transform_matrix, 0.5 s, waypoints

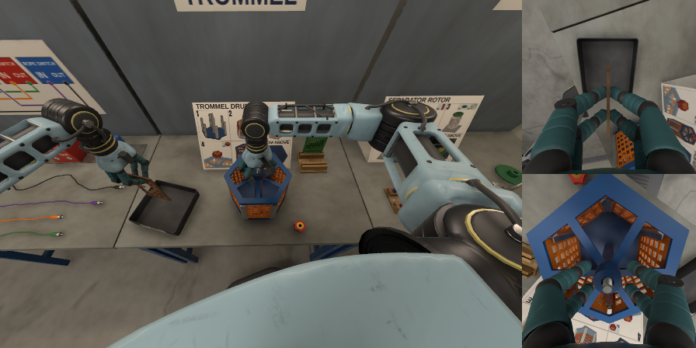R 439 -121 203, 1 0 -100, -19 98 -1, 45, tips 19 -31 131, 19 31 131, -19 31 131, -19 -31 131. L 520 240 241, 0 0 -100, 83 -56 0, 0, tips 19 6 131, 19 -8 130, -19 -8 130, -19 6 130. Base. Camera 122 -23 694, 52 -18 -83, -33 -94 0
right matrix: -0.982 -0.191 0.011 0.439 -0.191 0.982 -0.004 -0.121 -0.010 -0.006 -1.000 0.203; gripper: 0.045; thumb: 0.019 -0.031 0.131; index: 0.019 0.031 0.131; middle: -0.019 0.031 0.131; ring: -0.019 -0.031 0.131
left matrix: 0.560 0.829 -0.001 0.520 0.829 -0.560 -0.002 0.240 -0.002 0.001 -1.000 0.241; gripper: 0.000; thumb: 0.019 0.006 0.131; index: 0.019 -0.008 0.130; middle: -0.019 -0.008 0.130; ring: -0.019 0.006 0.130
base: 0.000 0.000 0.000

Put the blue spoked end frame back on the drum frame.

right matrix: -0.978 -0.206 0.002 0.439 -0.206 0.978 -0.002 -0.124 -0.002 -0.002 -1.000 0.255
left matrix: 0.560 0.829 -0.001 0.520 0.829 -0.560 -0.001 0.240 -0.001 0.000 -1.000 0.241; thumb: 0.019 -0.008 0.124; index: 0.019 0.017 0.116; middle: -0.019 0.014 0.118; ring: -0.019 -0.015 0.118
